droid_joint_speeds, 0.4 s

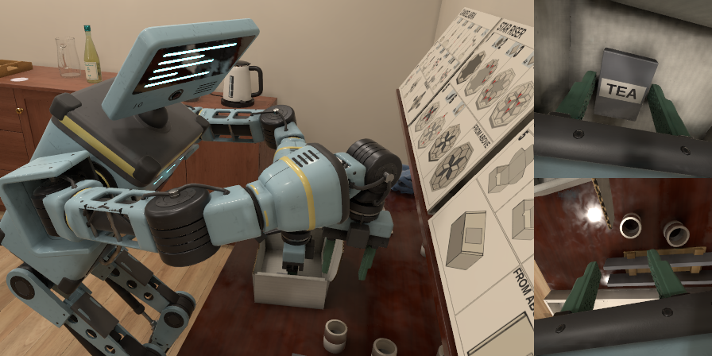R joints 140 27 -91 61 102 -107 -60, 626 -229 193, -10 -1 -99, 99 11 -10, 56. L joints 134 -2 -108 78 -76 75 -98, 513 -68 15, -1 0 -100, -11 99 0, 63. Torso joints 277. Base. Camera 609 -874 669, -18 88 -43, 98 22 4

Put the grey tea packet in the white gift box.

[0.00, 0.00, 0.00, 0.01, 0.00, 0.00, 0.00, 0.49, 0.02, 0.01, 0.02, 0.01, 0.02, 0.02, 0.00, 0.38, 0.000, 0.000, 0.000, 0.000]
